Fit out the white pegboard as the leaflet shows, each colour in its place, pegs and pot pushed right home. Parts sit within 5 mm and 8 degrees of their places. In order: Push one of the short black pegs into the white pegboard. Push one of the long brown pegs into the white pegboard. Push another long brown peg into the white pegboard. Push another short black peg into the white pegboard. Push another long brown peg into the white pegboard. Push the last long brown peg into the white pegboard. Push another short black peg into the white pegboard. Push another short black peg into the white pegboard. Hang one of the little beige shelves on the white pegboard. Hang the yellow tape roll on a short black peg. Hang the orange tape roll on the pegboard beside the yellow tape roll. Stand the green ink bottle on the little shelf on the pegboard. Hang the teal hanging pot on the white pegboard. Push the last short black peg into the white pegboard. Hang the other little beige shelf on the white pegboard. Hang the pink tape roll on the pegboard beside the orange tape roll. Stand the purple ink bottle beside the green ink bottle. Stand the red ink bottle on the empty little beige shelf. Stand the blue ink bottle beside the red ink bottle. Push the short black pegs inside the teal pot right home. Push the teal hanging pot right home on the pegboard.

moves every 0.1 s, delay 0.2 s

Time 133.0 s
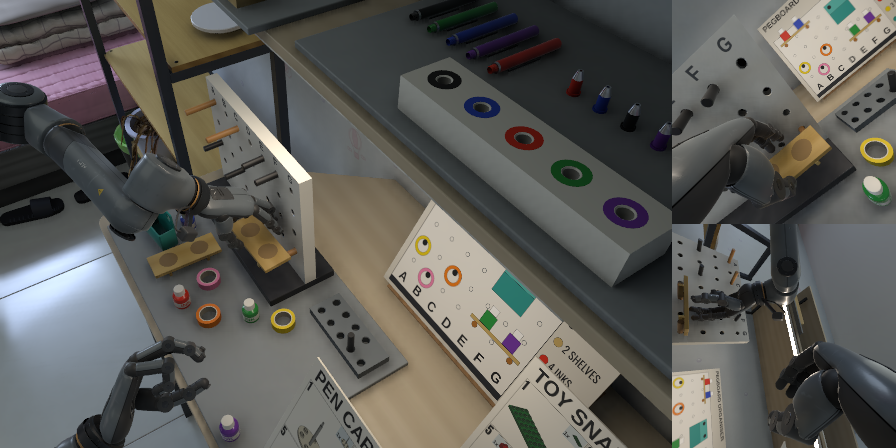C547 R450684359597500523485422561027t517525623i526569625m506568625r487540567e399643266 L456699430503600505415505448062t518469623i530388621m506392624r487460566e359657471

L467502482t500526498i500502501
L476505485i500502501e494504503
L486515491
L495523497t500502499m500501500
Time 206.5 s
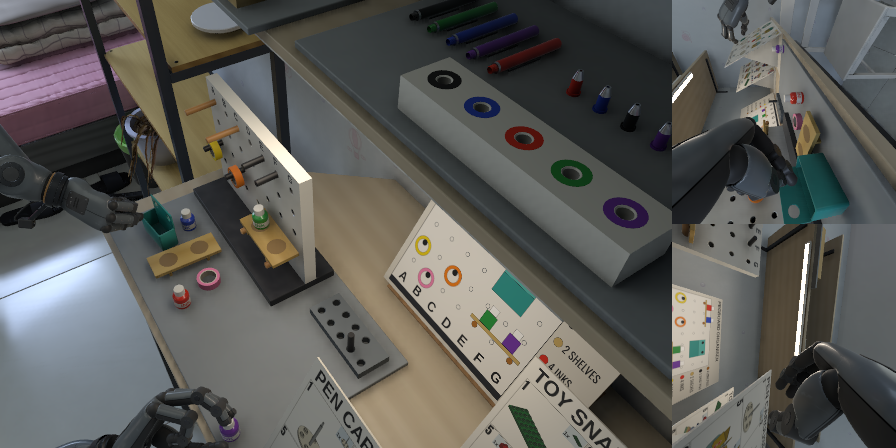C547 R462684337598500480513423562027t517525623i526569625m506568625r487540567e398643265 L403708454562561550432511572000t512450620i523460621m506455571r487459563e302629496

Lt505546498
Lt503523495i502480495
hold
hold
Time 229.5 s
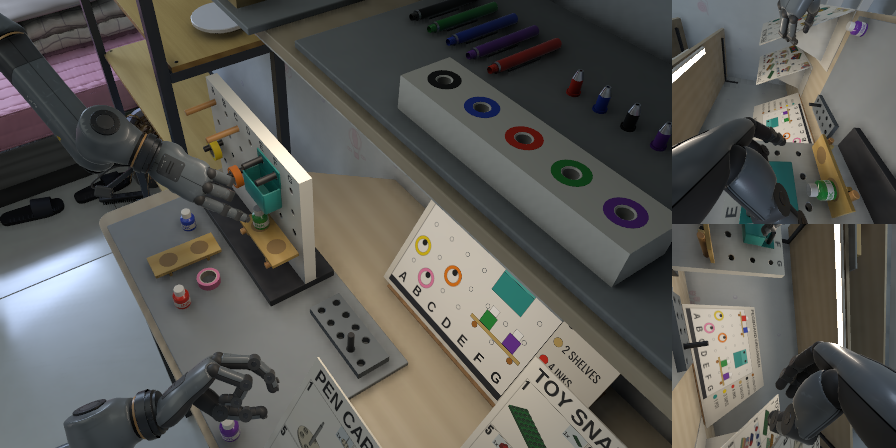C547 R476691354591539486538432562027t517525623i526569625m506568625r487540567e403644269 L448678441552576539426517565070t517513622i529395624m506456575r487460566e338611487

R519505526501496519500e512497512 L464502536490490508500
R520505525501497519500 L465503536491491508500
R520505524501497519500 L465503536490491508500
R520505524501496519500 L465502537491490507500
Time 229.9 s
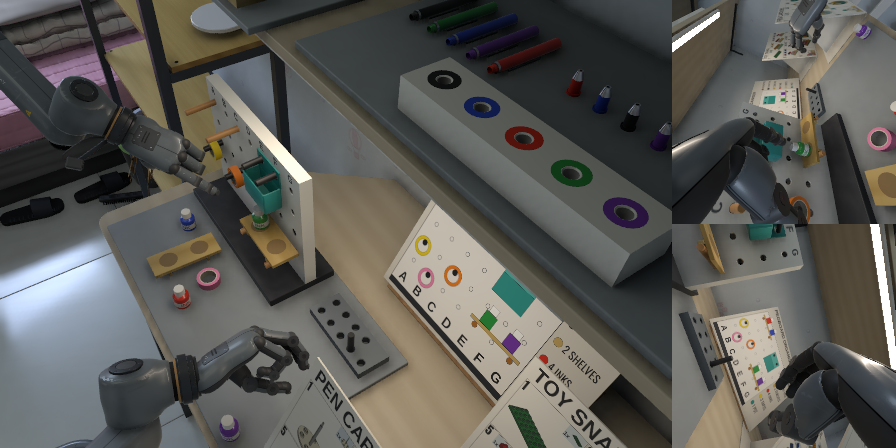C547 R484694364579560491552442563027t517525623i526569625m506568625r487540567e407643273 L434679454539585535417517552070t517513622i529395624m506456575r487460566e324608490

R520505523501496518500 L464501539491490507500
R519506523500497518500 L463501540491491507500e457502497
R518507522500497519500 L464503540491491507500e459506496
R518507521501496519500 L464505539491491508500e464508495
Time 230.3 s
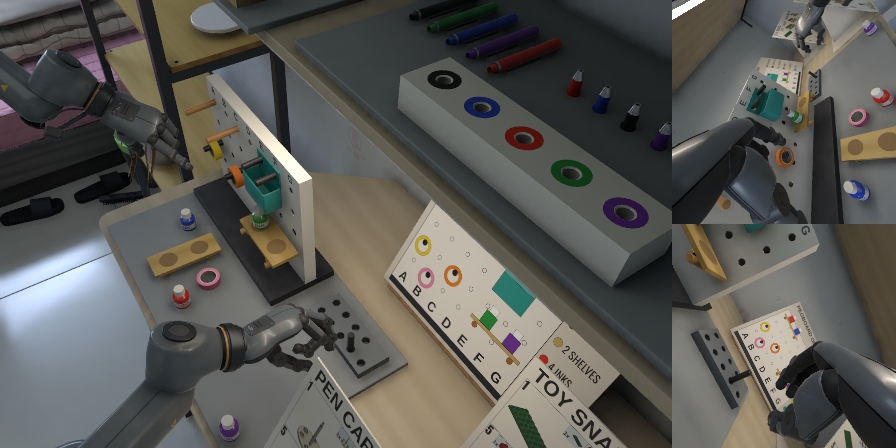C547 R492698374560580495562457566027t517525623i526569625m506568625r487540567e413643280 L418680471526593526408515537070t517513622i529395624m506456575r487460566e305606491

R518507520501497519500 L465504539491491508500
R517506518501497518500 L465503538491491508500
R516506517501497519500 L464503538491490507500
R514507514501497518500 L465503537491491507500
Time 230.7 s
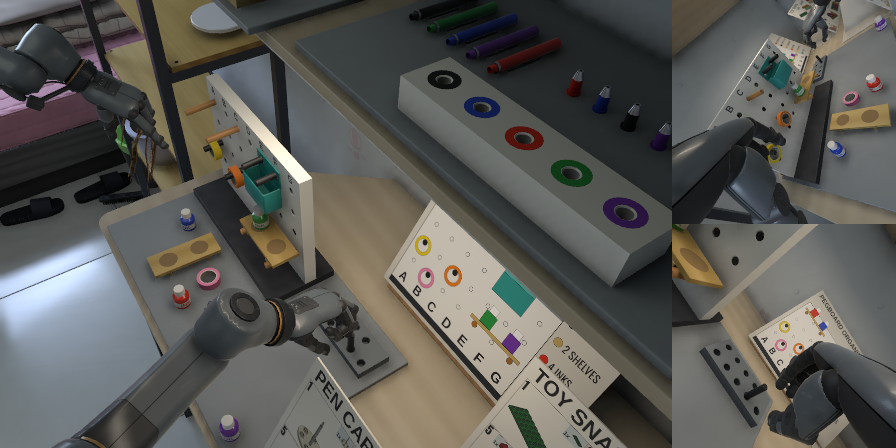C547 R500702384531595499569478569027t517525623i526569625m506568625r487540567e422638294 L400682489511598513403508521070t517513622i529395624m506456575r487460566e285610488

R512507512501498517500 L467502535492493507500
R508508509500498515500e509492530 L471501530494495505500
R504511507500498510500 L477501523497496503500
R502515504501499506500 L483500516499498502500
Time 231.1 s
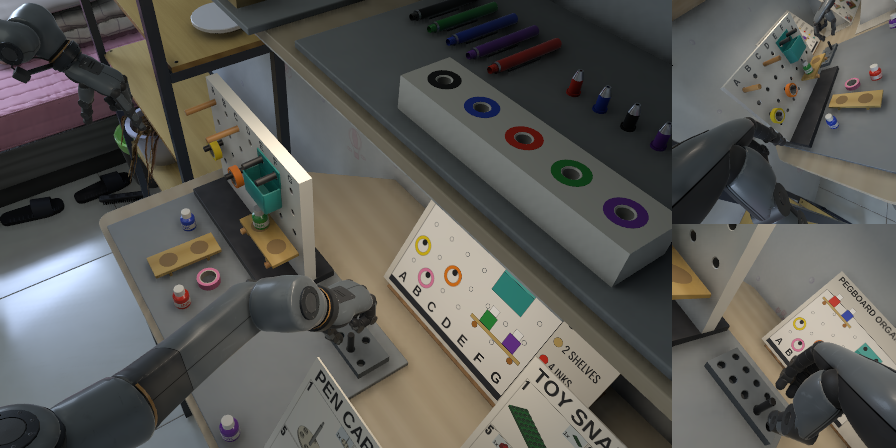C547 R505706390506600501570495572027t517525623i526569625m506568625r487540567e427633308 L385684504502600502400502509070t517513622i529395624m506456575r487460566e277613485

R500518500 L491500508
R500517499 L497500503
R500510499 L500500500
R500504500
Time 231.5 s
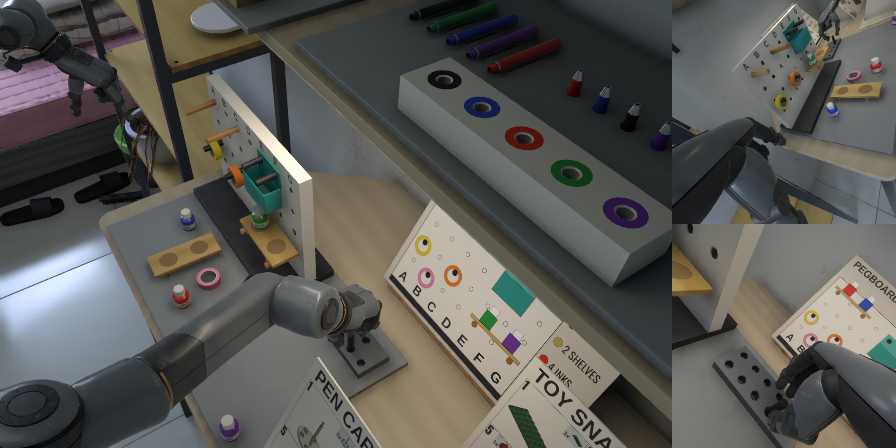C547 R505713391501600502569498572027t517525623i526569625m506568625r487540567e428637312 L380684508501600501400500508070t517513622i529395624m506456575r487460566e274614484

hold
hold
hold
hold
R500500500
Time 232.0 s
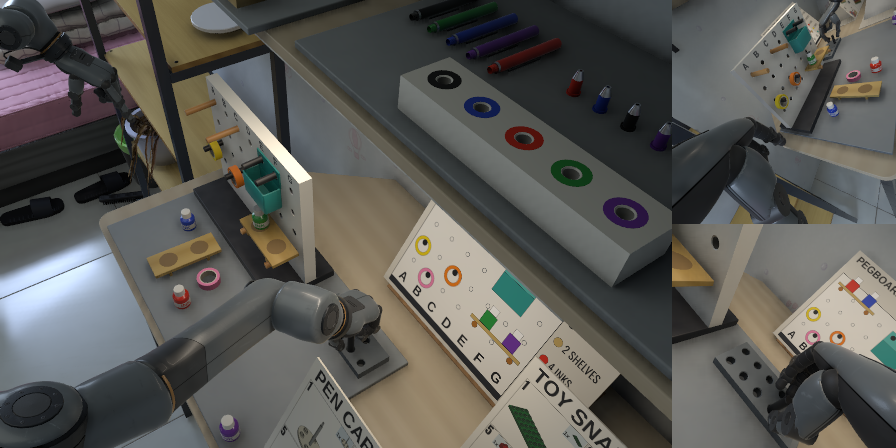C547 R505714391501600502569498572027t517525623i526569625m506568625r487540567e428638312 L380684508500600501400500508070t517513622i529395624m506456575r487460566e274614484

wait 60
Rt500501501i500497500m500498500
Rt500504501i500495500m500495500
Rt500504500i499495500m500495500
Rt500506500i499494500m500495500
Rt500506500i499494500m500495500
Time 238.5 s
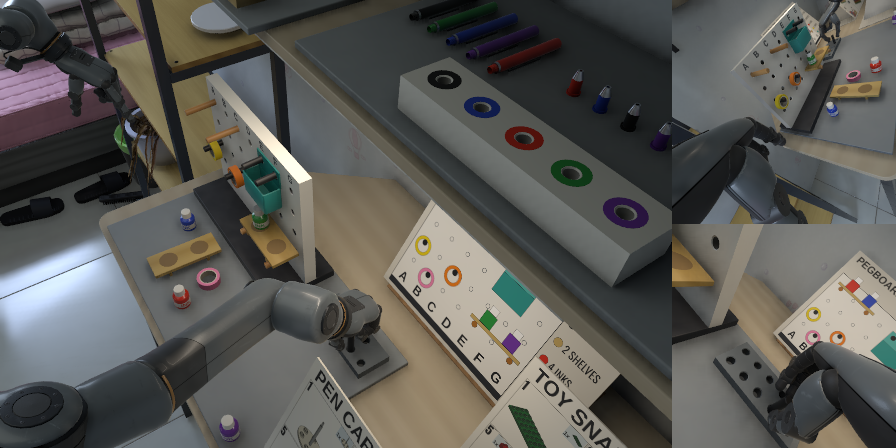C547 R505714391501600502569498572022t517527624i525566625m506565625r487540567e428638312 L381684508500600501400500508070t517513622i529395624m506456575r487460566e274614484

Ri499494500m500495500
Rt500505500i499494500m500495500
Rt500505500i499494500m500495500
Rt500506500i499494500m500494500
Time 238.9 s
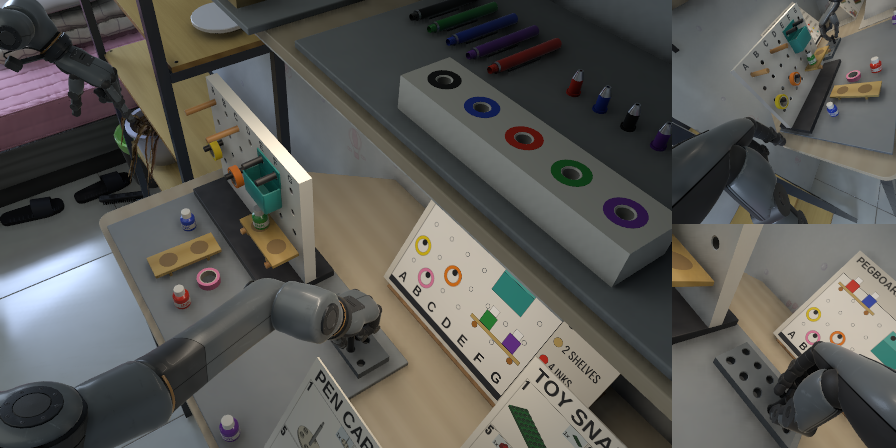C547 R505714391501600502569498572009t517533624i525559625m506559625r487540567e428638312 L381684508500600501400500508070t517513622i529395624m506456575r487460566e274614484

Rt500505498i500498498m500497498
Rt501510496i500496498m500495497r500500497
Rt501516494i500495497m500492495
R500499500t501514495r500500497
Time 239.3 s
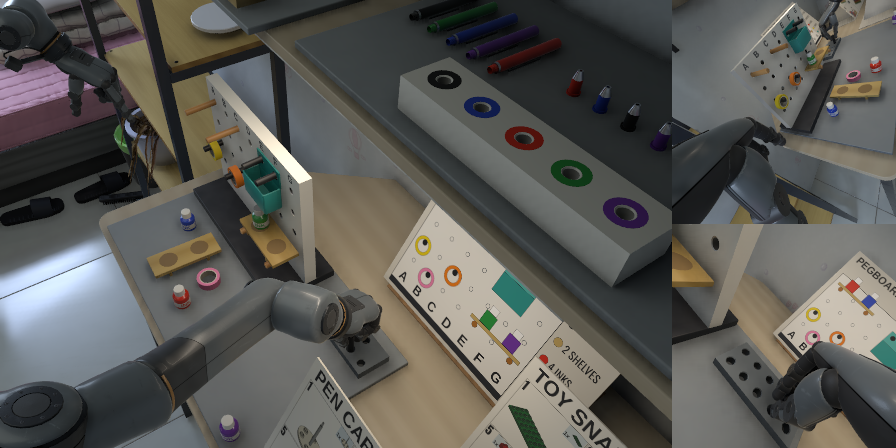C547 R505714391501600502569498572003t517536624i524553624m506558625r487540567e428637312 L380684508500600501400500508070t517513622i529395624m506456575r487460566e274614484

R499491500t501514495m500490495r500500497
R499481500t500511496i500498499m500491496r500500497
R495477501499497497500t500508497m500492496r500500497
R489478503498495493500i500499500r500500497
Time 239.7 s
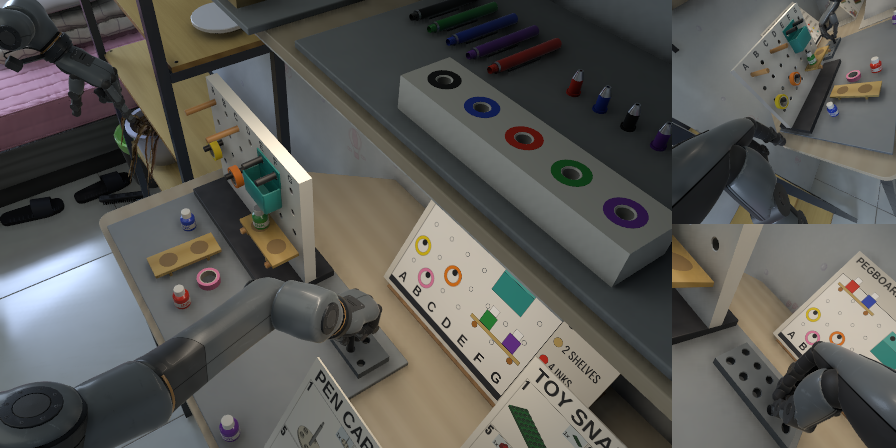C547 R505711391501600502569498572000t518538623i524551623m506558625r487540562e428636311 L381684508500600501400500508070t517513622i529395624m506456575r487460566e274614484

R482483505497492489500
R477489506497490487500r500501497e495490482
R474493508497489487500t500511496i500498499m500491496
R472495510497489487500t500512496
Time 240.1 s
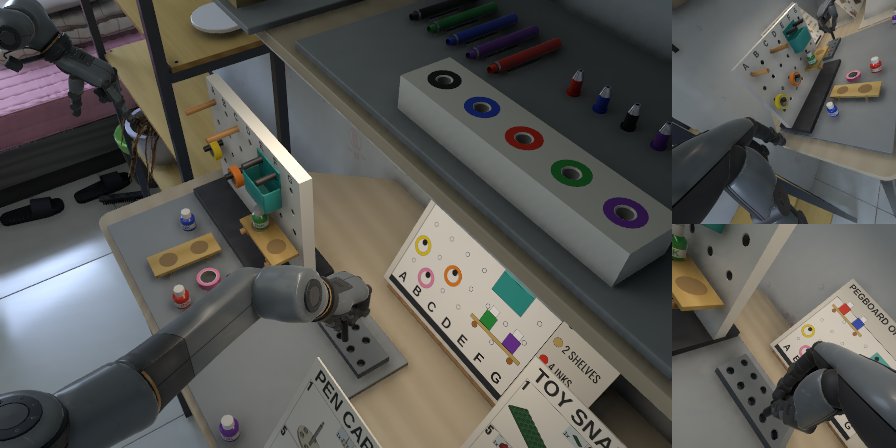C547 R499703393514599499562493579000t518538623i524551623m506558625r487540559e426631304 L380684508500600501400500508070t517513622i529395624m506456575r487460566e274614484

R470497512497489486500t500514495i500497499m500490495r500501499
R469497513497489486500
R467499514496488486500m500489495r500502499
R467501516496488486500t500513496
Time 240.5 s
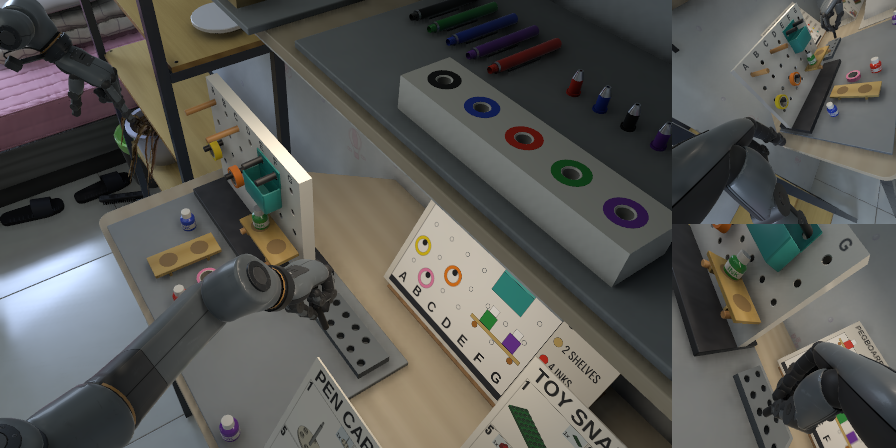C547 R488700397534594498545485588000t518538623i524551623m506558625r487542557e424633298 L381684508500600501400500508070t517513622i529395624m506456575r487460566e274614484

R466503520497489486500
R465504522497489486500
R465504523497489486500t499510496i500499499m500490495e502513508
R465505525497489486500t499508497i500501500m500491496e503514513
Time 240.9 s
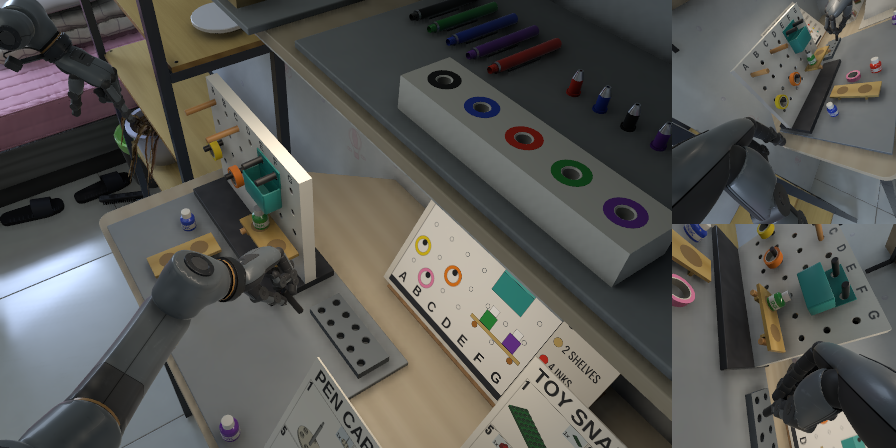C547 R473701405554584500526483595000t518538623i524551623m506558625r486543556e423639298 L380684508500600501400500508070t517513622i529395624m506456575r487460566e274614484

R464506528496489486500e504515517
R466506528496489486500e504516521
R467506529497488486500e503516522
R469506530497488486500i500499500e503514526
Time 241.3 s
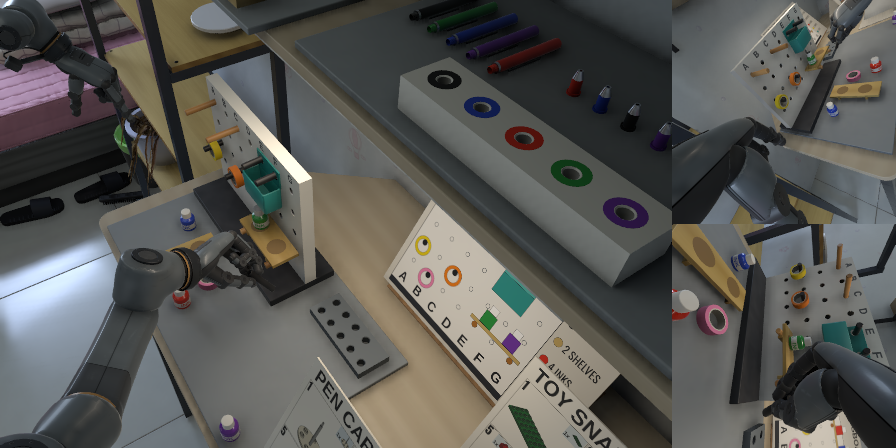C547 R459702417570571506506485599000t517538623i524552623m506558625r486543556e425646305 L380684508500600501400500508070t517513622i529395624m506456575r487460566e274614484

R471505531497489486500e503511528
R472504531497489486500
R475503531497489486500
R478503532497489486500
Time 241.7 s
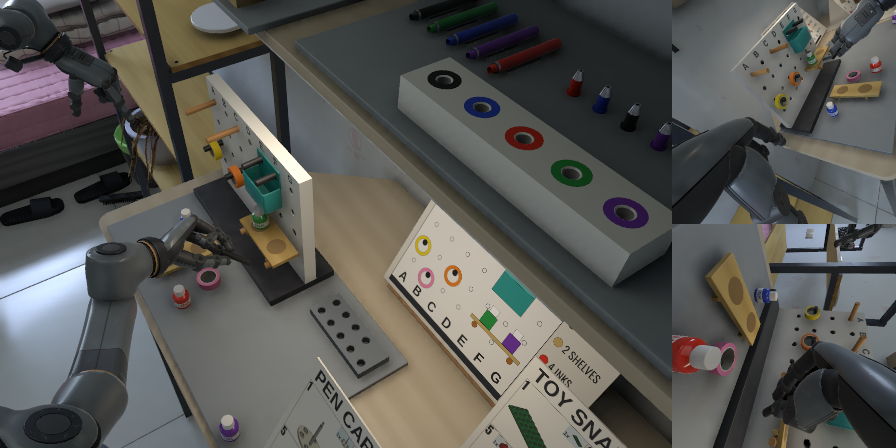C547 R446704431582555516487491599000t517538623i524551624m506558625r486543556e426651317 L381684508500600501400500508070t517513622i529395624m506456575r487460566e274614484

R480504532496489486500
R481504531496489486500m500490495e498501531
R483504531497488486500t499510497
R485504531497488486500m500489494
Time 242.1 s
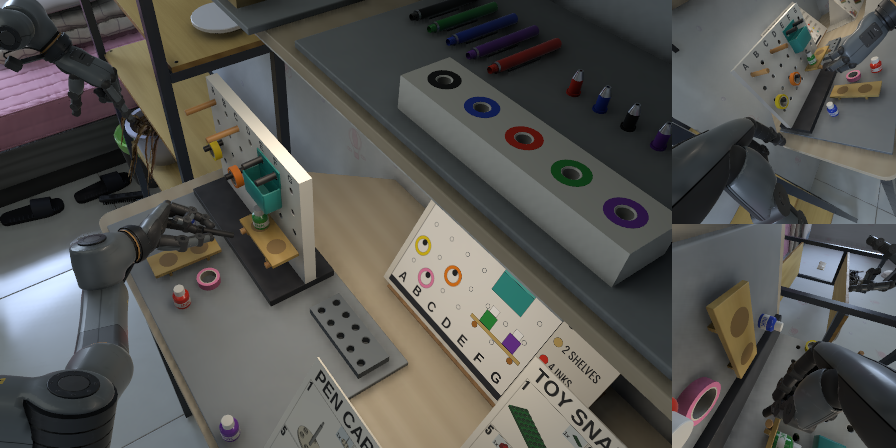C547 R437705445588538528470501595000t517538623i524551624m506558625r486543556e426654331 L381684508500600502400500508070t517513622i529395624m506456575r487460566e274614484

R488505530497489486500t499512496i500498499m500488494
R491503528497489486500t499513495
R494503526496488486500e495496522
R498503523496489487500e496494518
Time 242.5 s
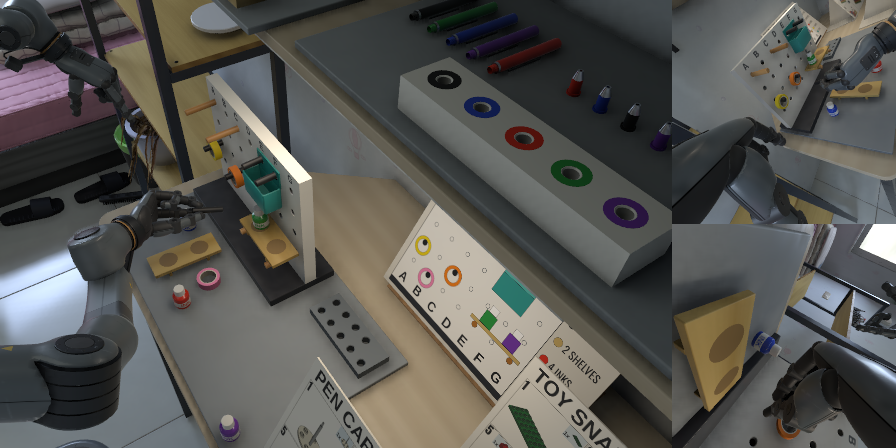C547 R431706458589522540457512590000t517538623i524551623m506558625r486543556e424656340 L380684508500600501400500508070t517513622i529395624m506456575r487460566e274614484

R501503522497489487500e495497517
R503503521498490489500
R507501518498493492500
R510500513498496496500
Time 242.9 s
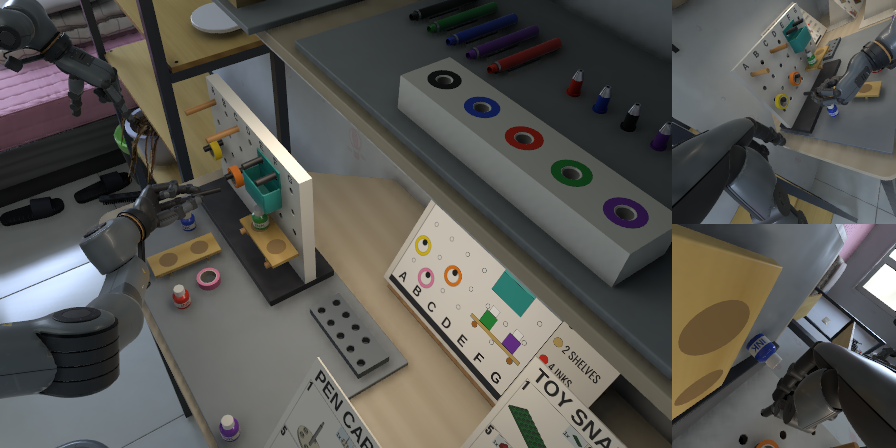C547 R430707470583505555446529579000t517538623i524551623m506558625r486543556e421655350 L380684508500600501400500508070t517513622i529395624m506456575r487460566e274614484

R507499507t498510496i500501500m500489494
R502499502500500500500t498508497m500490495
Ri500501501
hold
